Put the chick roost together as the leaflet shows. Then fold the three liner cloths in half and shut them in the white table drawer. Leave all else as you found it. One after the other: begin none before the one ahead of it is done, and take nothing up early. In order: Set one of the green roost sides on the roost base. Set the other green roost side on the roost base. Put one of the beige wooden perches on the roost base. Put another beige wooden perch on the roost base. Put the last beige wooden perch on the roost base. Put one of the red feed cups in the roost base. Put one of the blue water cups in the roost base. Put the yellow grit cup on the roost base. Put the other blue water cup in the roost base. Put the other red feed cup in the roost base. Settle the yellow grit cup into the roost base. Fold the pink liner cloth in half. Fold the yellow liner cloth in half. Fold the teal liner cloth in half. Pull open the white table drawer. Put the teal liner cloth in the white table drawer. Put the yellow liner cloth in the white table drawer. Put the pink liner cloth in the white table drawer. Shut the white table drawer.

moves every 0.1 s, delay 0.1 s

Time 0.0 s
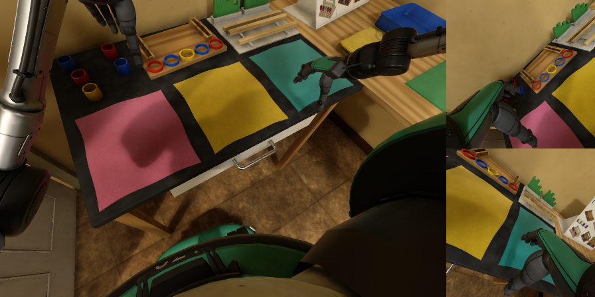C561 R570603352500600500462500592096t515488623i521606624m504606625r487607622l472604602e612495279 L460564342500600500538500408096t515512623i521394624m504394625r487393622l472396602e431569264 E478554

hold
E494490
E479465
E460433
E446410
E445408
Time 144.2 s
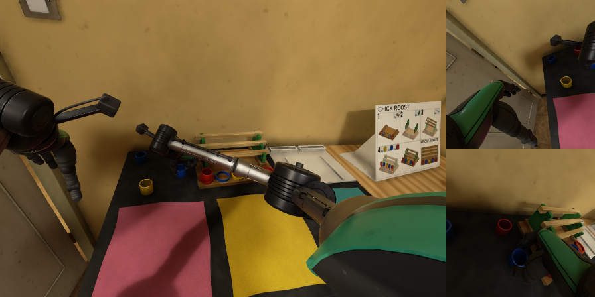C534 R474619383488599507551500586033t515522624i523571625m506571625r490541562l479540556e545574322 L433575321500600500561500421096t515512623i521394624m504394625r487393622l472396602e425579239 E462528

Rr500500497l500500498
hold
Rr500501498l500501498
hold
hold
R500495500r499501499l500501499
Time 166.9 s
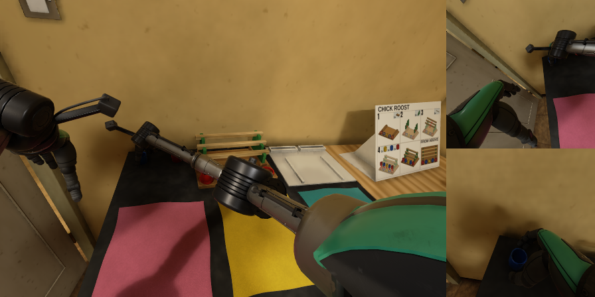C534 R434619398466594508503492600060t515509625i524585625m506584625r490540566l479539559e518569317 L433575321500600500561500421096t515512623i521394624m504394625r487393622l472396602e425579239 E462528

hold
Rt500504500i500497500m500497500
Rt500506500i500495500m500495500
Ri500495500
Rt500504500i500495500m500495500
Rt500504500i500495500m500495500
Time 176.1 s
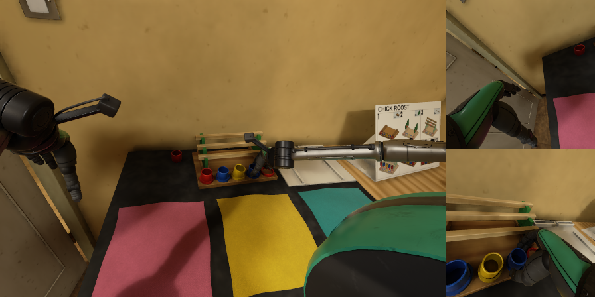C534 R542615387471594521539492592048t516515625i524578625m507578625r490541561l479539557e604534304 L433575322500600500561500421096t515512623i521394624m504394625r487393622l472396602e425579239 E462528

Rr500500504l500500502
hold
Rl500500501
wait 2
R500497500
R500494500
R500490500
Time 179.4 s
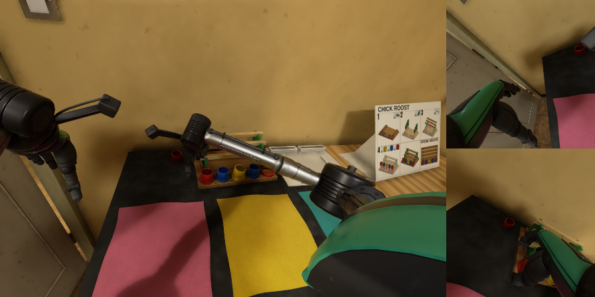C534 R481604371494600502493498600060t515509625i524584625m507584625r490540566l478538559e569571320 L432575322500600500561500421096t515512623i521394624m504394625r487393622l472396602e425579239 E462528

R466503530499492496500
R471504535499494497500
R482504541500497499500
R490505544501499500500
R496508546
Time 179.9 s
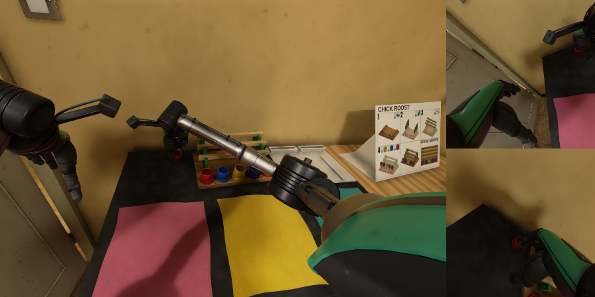C534 R467606388500600499483501598060t515509625i524584625m507584625r490540566l478538559e547571323 L433575322500600500561500421096t515512623i521394624m504394625r487393622l472396602e425579239 E462528

R498512544
R500516533
R501518520
R502519509
R503518504
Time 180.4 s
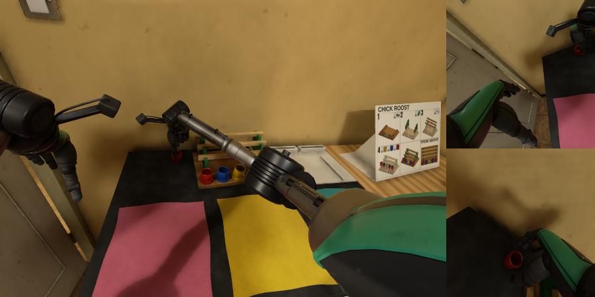C534 R466613405500600499482501598060t515509625i524584625m507584625r490540566l478538559e534567323 L432575322500600500561500421096t515512623i521394624m504394625r487393622l472396602e425579239 E462528

R502515501
R501510500
R500505500
hold
R500500500
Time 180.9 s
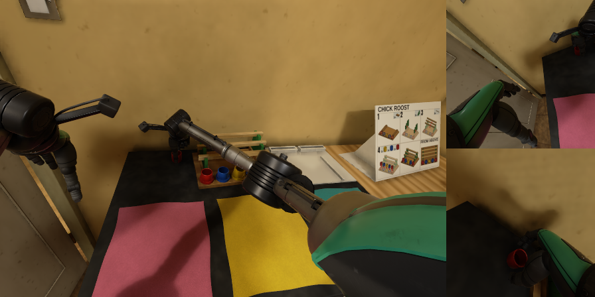C534 R466619405500600500483500598060t515509625i524584625m507584625r490540566l478538559e533569323 L432575322500600500561500421096t515512623i521394624m504394625r487393622l472396602e425579239 E462528

hold
Rt500502500i500497500m500497500
Rt500505500i500495500m500495500
Ri500495500m500495500
Rt500504500i500495500m500495500
Rt500504500i500495500m500495500
Rt500504500i500495500m500495500
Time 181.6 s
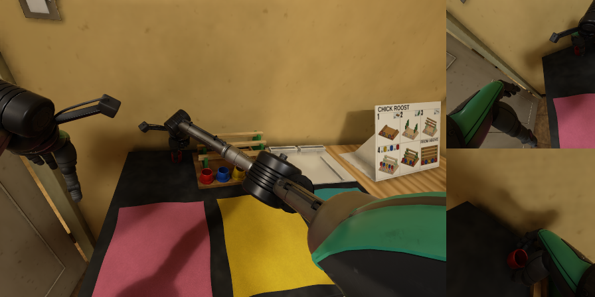C534 R466619405500600500483500598048t515514625i524578625m506578625r490540566l478538559e533569323 L432575322500600500561500421096t515512623i521394624m504394625r487393622l472396602e425579239 E462528

Rt500504500i500495500m500495500
Rt500504500i500495500m500495500
Rt500504500i500495500m500495500
Rt500505500i500495500m500495500
Rt500500499i500494500m500499500
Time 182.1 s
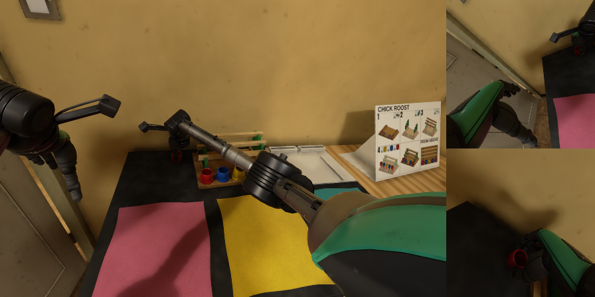C534 R466619405500600500483500598036t515519625i524570626m506571626r490540566l478538559e533569323 L432575322500600500561500421096t515512623i521394624m504394625r487393622l472396602e425579239 E462528

Rt500503499i500498499m500498499
Rt501509499i499498499m500497499r500500498l500501499
Rt501511499m500496499r500500497l501501497
Ri499497500
Ri500496499r500500497l501501497
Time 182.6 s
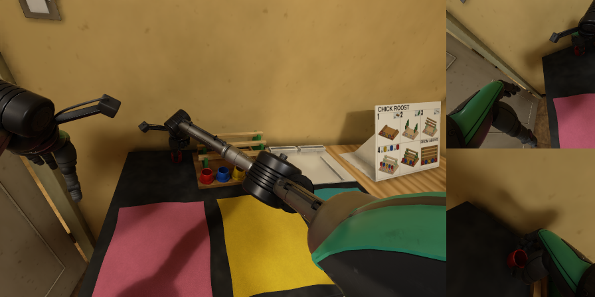C534 R466619405500600500483500598034t515521624i523569625m507570626r490541564l479539557e533569323 L432575322500600500561500421096t515512623i521394624m504394625r487393622l472396602e425579239 E462528

Ri500495499m500495498r500500497
Rl500500498
Rr500500497l500500498
hold
Ri499496499r500501497l500501498
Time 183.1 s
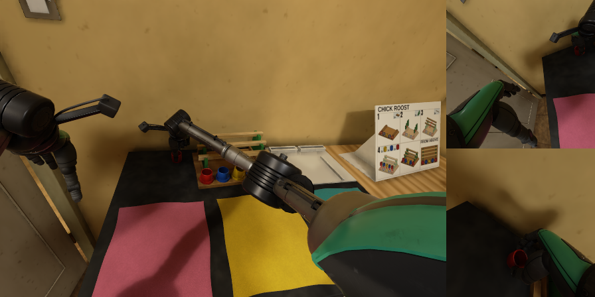C534 R466619405500600500483500598034t515520625i524569625m507570625r490540560l479540554e533569323 L432575322500600500561500421096t515512623i521394624m504394625r487393622l472396602e425579239 E462528

hold
hold
R500495500r499501499l500501499
R501489500
R501482500
R501479498e506492505
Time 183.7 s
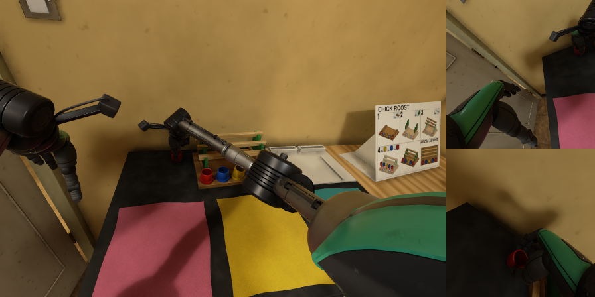C534 R466617405500600500483500599034t515520625i524569625m507570625r490542557l478542552e534568323 L432575322500600500561500421096t515512623i521394624m504394625r487393622l472396602e425579239 E462528

R502478492
R503479483
R504483470
R504486460t501511498r500501499
R504488454499500499500t501512498i500495499m499494499
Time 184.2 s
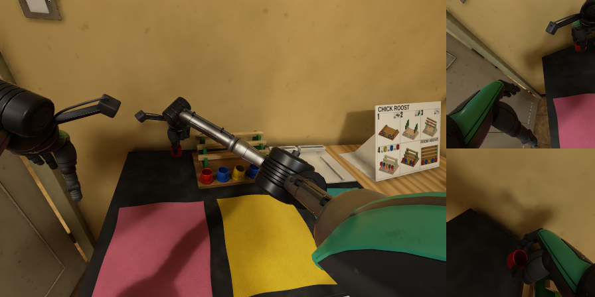C534 R467607399499600501483499599034t515520625i524569625m507570625r490542557l478542551e541567324 L432575322500600500561500421096t515512623i521394624m504394625r487393622l472396602e425579239 E462528

R506489454
R515491459499505499500
R526495465499510500500m500494498
R533496469499513500500e531501496
R537497473499514500500
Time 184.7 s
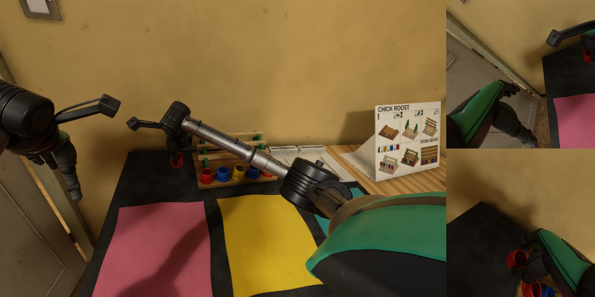C534 R473602377500600501489499599033t515521625i524569625m506570626r490543556l478542551e555572323 L432575322500600500561500421096t515512623i521394624m504394625r487393622l472396602e425579239 E462528

R541498483499515499500
R544499493499515499500
R546500503499515500500
R547501508499515500500
R547501510499515499500
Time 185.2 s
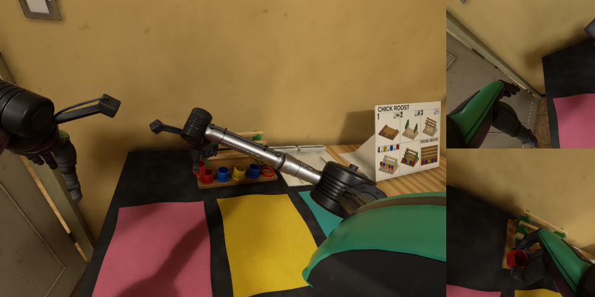C534 R494601370500600501515499599033t515521625i524569625m506569626r490543556l478542551e571570320 L432575322500600500561500421096t515512623i521394624m504394625r487393622l472396602e425579239 E462528

R547500510499515499500
R546500510500515500500e527483493
R546500511500514500500
R546500511500514500500
R546500511499514499500
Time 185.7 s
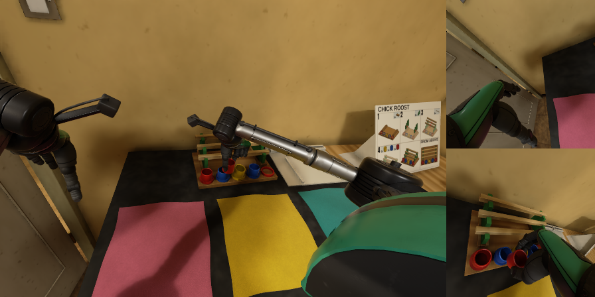C534 R518602376499600500540500592033t515521625i524569625m506569626r490543556l478542551e586563316 L432575322500600500561500421096t515512623i521394624m504394625r487393622l472396602e425579239 E462528

R546500511500514499500
R546500511500515500500
R547500510500515500500
R545501511500513500500
R538510518500509499500
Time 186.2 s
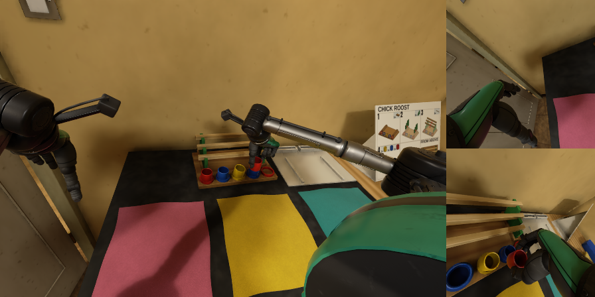C534 R542602381499600500562500578033t515521625i524569625m506569626r490543556l478542551e596552311 L432575322500600500561500421096t515512623i521394624m504394625r487393622l472396602e425579239 E462528

R529519523
R518522520500501500500
R510518513
R503512506
R500507502
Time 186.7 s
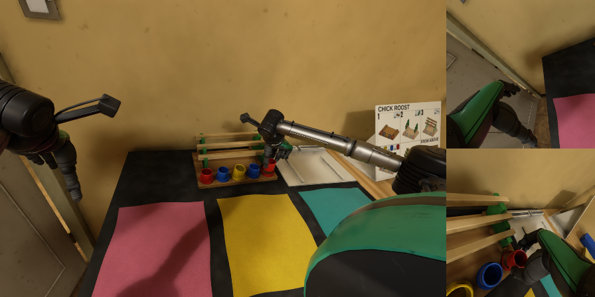C534 R556610390499600500568501573033t515521625i524569625m506569626r490543556l478542551e598551310 L433575321500600500561500421096t515512623i521394624m504394625r487393622l472396602e425579239 E462528

hold
hold
hold
R500500500
R500501500
R499502499
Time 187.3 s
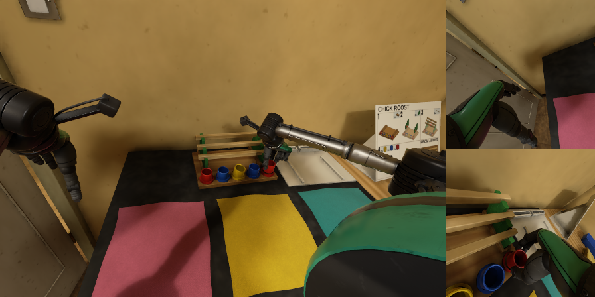C534 R556612391500600500568500573033t515521625i524569625m506569626r490543556l478542551e597553310 L432575321500600500561500421096t515512623i521394624m504394625r487393622l472396602e425579239 E462528

R499502499
R500502500
R500503500
R500504499
R500505499
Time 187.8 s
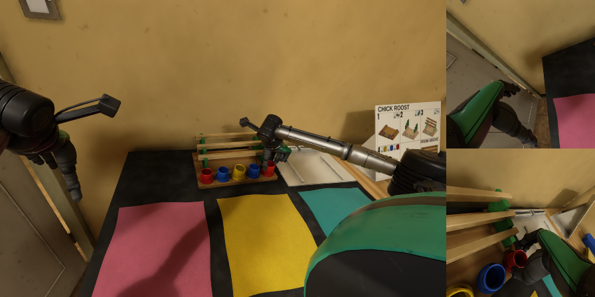C534 R556613391500600500568500573033t515521625i524569625m506569626r490543556l478542551e597553310 L432575322500600500561500421096t515512623i521394624m504394625r487393622l472396602e425579239 E462528

R500504500
R500504500
R500504500
R500505500
R500499500
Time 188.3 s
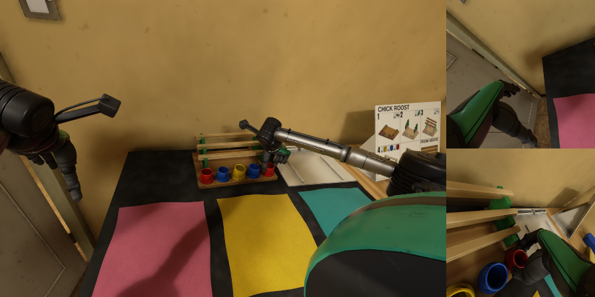C534 R556615391500600500568500573033t515521625i524569625m506569625r490543556l478542551e597554310 L433575322500600500561500421096t515512623i521394624m504394625r487393622l472396602e425579239 E462528

hold
R500500500
hold
hold
hold
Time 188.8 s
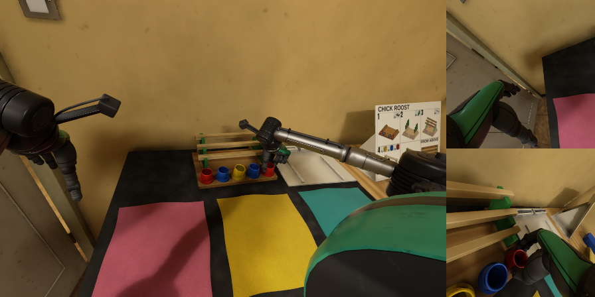C534 R555615391500600500568500573033t515521625i524569625m506569625r490543556l478542551e597554310 L432575321500600500561500421096t515512623i521394624m504394625r487393622l472396602e425579239 E462528

Rt500508499i499496500m500496499
R500501500t500502500i500499500m500499500
Rt500499500i500501500m500501500
Rt500499500i500502500m500502500
Rt500498500i500502500m500502500
Rt500498500i500503500m500503500
Rt500494500i500507500m500507500r500499502l500499501
Rt500497500r500498504l500500503
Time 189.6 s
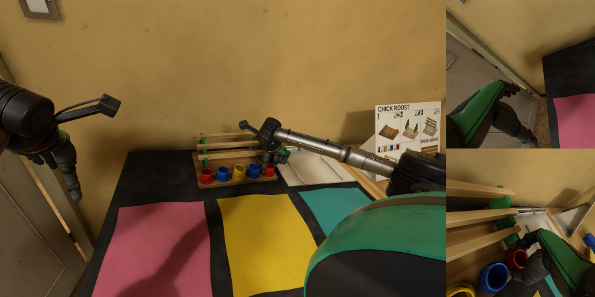C534 R555616391500600500568500573040t515517625i524572626m506573626r490543556l478542551e597554310 L433575321500600500561500421096t515512623i521394624m504394625r487393622l472396602e425579239 E462528

Rr500499503l500499504
Rr500499507
R500499500r500499505l501497504
R501495499r500499505l501498503
R501491499r500500502l501499503
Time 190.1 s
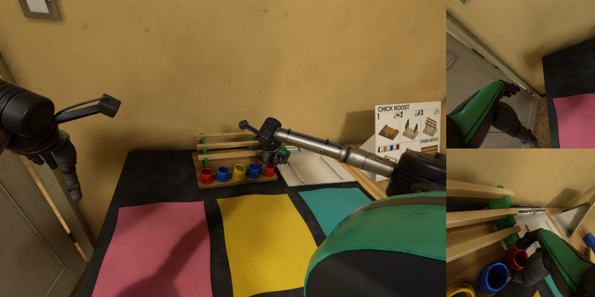C534 R555615391500600500568500573048t515515625i524578626m506579626r490540564l478539557e597554310 L433575321500600500561500421096t515512623i521394624m504394625r487393622l472396602e425579239 E462528

R500486499
R500483499500499500500
R503481497500498500500l500500501
R507483495500495500500
R514486491500490500500
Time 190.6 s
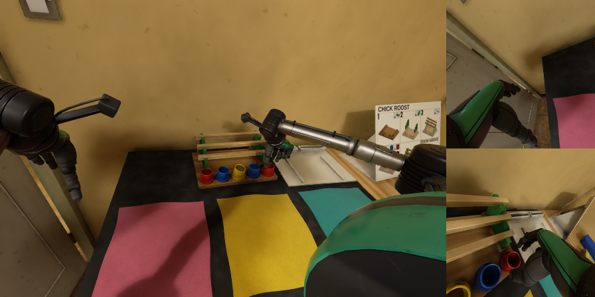C534 R556608390500600500567500574048t515515625i524578626m506579626r490540566l479539559e598550310 L433575321500600500561500421096t515512623i521394624m504394625r487393622l472396602e425579239 E462528

R521488487500485500500
R526489484500482500500
R527490484500482500500
R527490484500482500500
R526490484500482500500
